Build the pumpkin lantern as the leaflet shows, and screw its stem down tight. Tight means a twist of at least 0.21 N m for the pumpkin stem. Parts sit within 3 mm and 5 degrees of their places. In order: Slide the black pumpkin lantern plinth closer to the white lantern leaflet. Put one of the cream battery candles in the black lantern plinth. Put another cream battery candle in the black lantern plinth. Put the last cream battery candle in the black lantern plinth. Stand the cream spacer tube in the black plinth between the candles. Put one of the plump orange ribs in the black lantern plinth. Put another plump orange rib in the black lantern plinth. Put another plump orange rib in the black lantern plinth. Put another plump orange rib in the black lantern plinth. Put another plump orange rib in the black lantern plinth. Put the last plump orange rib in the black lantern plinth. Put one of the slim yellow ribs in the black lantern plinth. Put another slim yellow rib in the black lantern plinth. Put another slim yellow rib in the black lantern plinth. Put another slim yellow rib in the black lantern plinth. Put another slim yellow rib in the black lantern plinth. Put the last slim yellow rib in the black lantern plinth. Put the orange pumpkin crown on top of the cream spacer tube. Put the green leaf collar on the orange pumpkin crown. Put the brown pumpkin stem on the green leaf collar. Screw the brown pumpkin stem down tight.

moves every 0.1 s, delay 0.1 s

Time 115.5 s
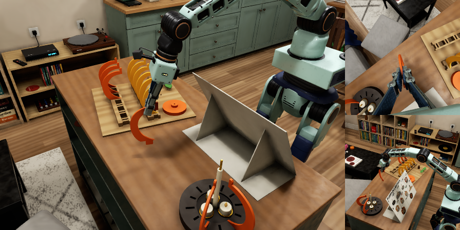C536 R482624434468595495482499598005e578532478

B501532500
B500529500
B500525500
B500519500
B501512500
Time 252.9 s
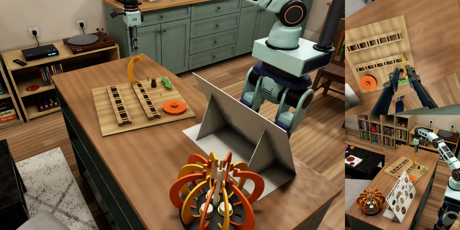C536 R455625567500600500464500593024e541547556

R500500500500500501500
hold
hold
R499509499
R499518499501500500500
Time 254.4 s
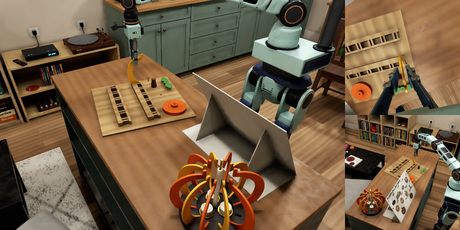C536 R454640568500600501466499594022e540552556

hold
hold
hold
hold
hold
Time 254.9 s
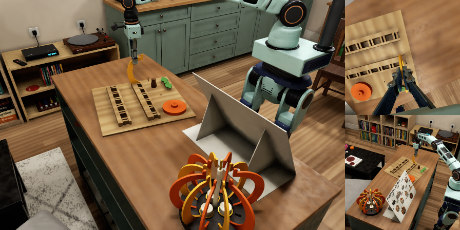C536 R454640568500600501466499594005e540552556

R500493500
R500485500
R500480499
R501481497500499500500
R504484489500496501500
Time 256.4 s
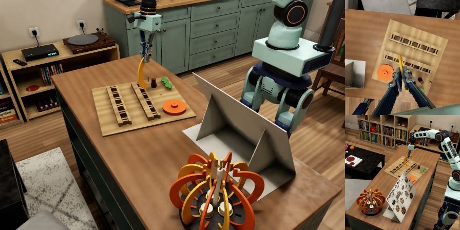C536 R473617522489599491417496555005e560515543

R523484448495479502500
R523484446495479502500
R524485446496479502500
R524485446495479502500
R523485447495479501500
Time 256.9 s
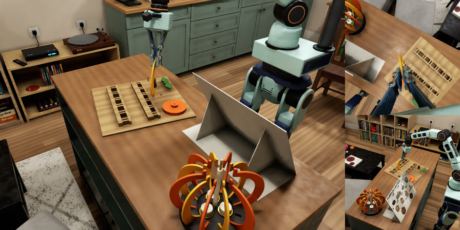C536 R486609493491597479402495519005e568509539

R523484448494479500500
R524484447494479500500
R524485447494479500500
R524484446494479500500
R525485446495479499500
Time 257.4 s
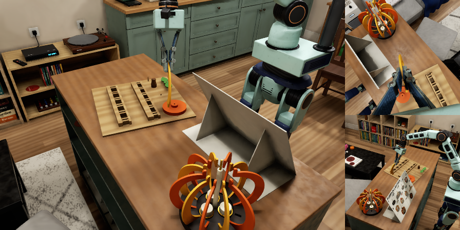C536 R499600464501595468402494480005e568509535

R524486448495479498500
R523487450495480498500
R521488455495483498500
R517490466496487499500
R511494477497491499500
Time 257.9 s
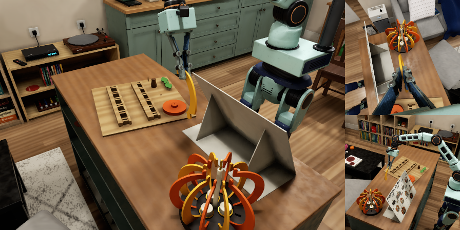C536 R511593437516592463415494447005e563517524

R505497489498495499500
hold
hold
hold
hold
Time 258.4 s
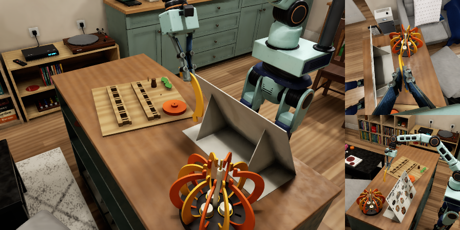C536 R513592433519591463419493442005e562520521

B500503500
B500508500
B500513500
B500518500
B500523499
B500527499
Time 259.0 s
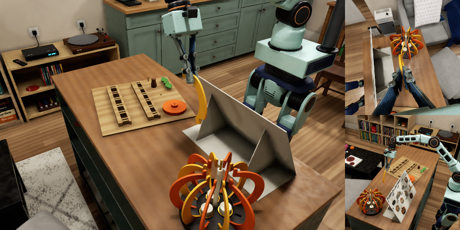C536 R516592429519591462419493442005e565520517

B500531499
B500534500
B500536500
B500537499
B500537499
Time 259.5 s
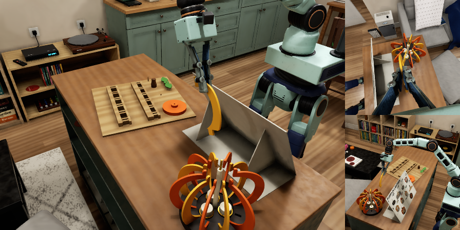C536 R525592415519591463419493442005e574520503

B500536499
B500534500
B500532500
B500529499
B500525499
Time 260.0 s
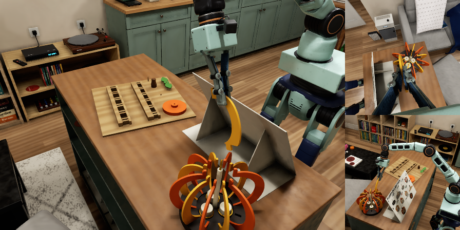C536 R535592399519591463418493443005e584520487

B500521500
B499516500
B499511500
B500506500
hold
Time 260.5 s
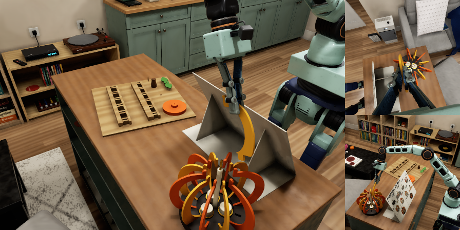C536 R541592391519591463418493443005e590520478

hold
hold
hold
hold
R504504491501496501500
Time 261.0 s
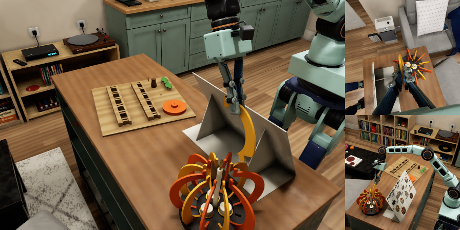C536 R541592391519591462418493443005e590520478

R509509481502492501500
R512517472503489503500
R513524468504487505500
R512530469506486506500
R510535473508486507500
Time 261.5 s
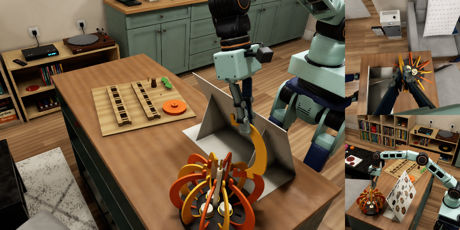C536 R546600378520594472431493428005e589528466

R508543478509485509500
R507549482510485511500
R505549487510488511500
R503545492508491511500
R500535498506494509500
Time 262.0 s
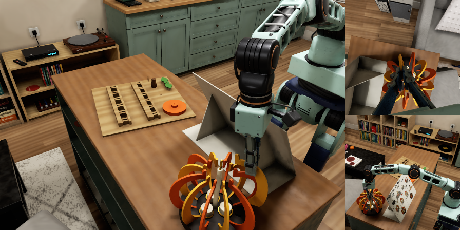C536 R550624368508599493452498412005e594548446

R499523501504497506500
R499511501502498503500
R500504501
hold
hold
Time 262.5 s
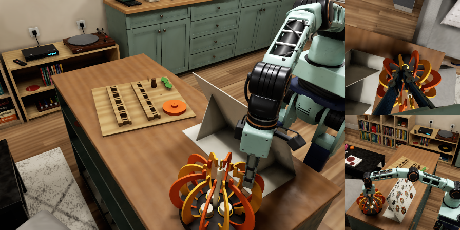C536 R550633368501600499457500410005e597551442

R500499499
R501501498
R502503497501500501500
R502503498
R501503499
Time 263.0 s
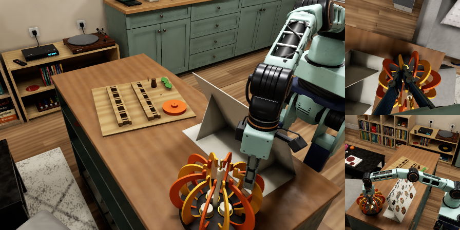C536 R550634368500600500457500410005e597551441

R500502500
R500503500
R500503500
R500503500
R500504500
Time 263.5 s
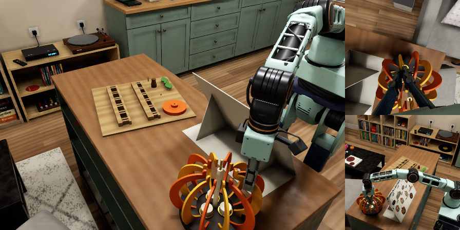C536 R550635368500600500457500410005e597552441

R500505500
R500505500
R500505500
R500504500
R500503500
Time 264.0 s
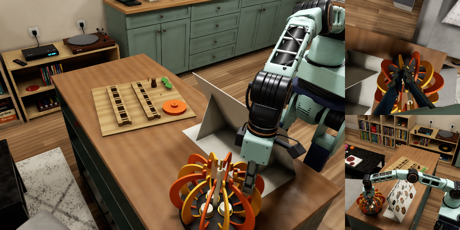C536 R550638368500600500457500410005e597553440

R500502500
R500502500
R500503500
R500503500
R500503500
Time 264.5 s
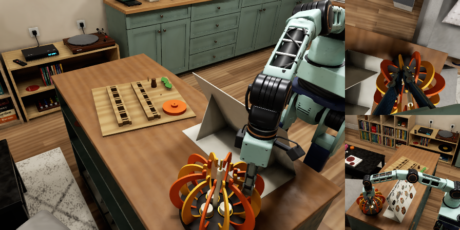C536 R550639368500600500457500410005e597554440

R500504500
R500500500
hold
hold
hold
hold
